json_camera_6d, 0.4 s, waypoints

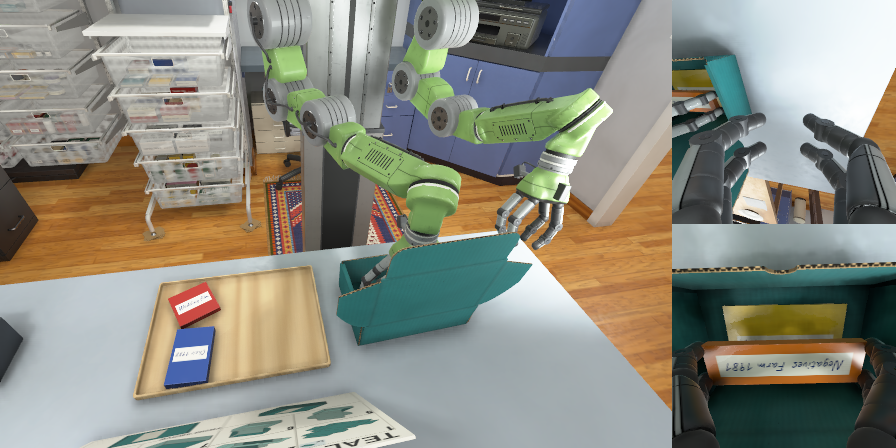R 146 137 713, -5 75 66, 97 -12 21, 126, tips 19 -86 139, 18 87 138, -18 87 138, -18 -86 138. L 389 29 712, -20 89 40, 96 10 26, 39, tips 18 27 147, 18 -27 146, -18 -28 146, -18 27 147. Base. Camera 1500, 5 -75 -65
{"right": {"position": [0.146, 0.137, 0.713], "rotation": [-0.235, -0.647, 0.725, 0.971, -0.119, 0.208], "gripper": 0.126, "thumb": [0.019, -0.086, 0.139], "index": [0.018, 0.087, 0.138], "middle": [-0.018, 0.087, 0.138], "ring": [-0.018, -0.086, 0.138]}, "left": {"position": [0.389, 0.029, 0.712], "rotation": [-0.186, -0.438, 0.880, 0.961, 0.105, 0.255], "gripper": 0.039, "thumb": [0.018, 0.027, 0.147], "index": [0.018, -0.027, 0.146], "middle": [-0.018, -0.028, 0.146], "ring": [-0.018, 0.027, 0.147]}, "base": [0.000, 0.000, 0.000]}

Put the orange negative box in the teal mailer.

{"right": {"position": [0.145, 0.165, 0.737], "rotation": [-0.235, -0.644, 0.728, 0.971, -0.120, 0.208], "gripper": 0.126, "thumb": [0.019, -0.065, 0.146], "index": [0.018, 0.055, 0.149], "middle": [-0.018, 0.052, 0.149], "ring": [-0.018, -0.053, 0.149]}, "left": {"position": [0.389, 0.029, 0.712], "rotation": [-0.186, -0.438, 0.880, 0.961, 0.104, 0.255], "gripper": 0.039, "thumb": [0.018, 0.028, 0.147], "index": [0.018, -0.028, 0.146], "middle": [-0.018, -0.028, 0.146], "ring": [-0.018, 0.028, 0.147]}, "base": [0.000, 0.000, 0.000]}
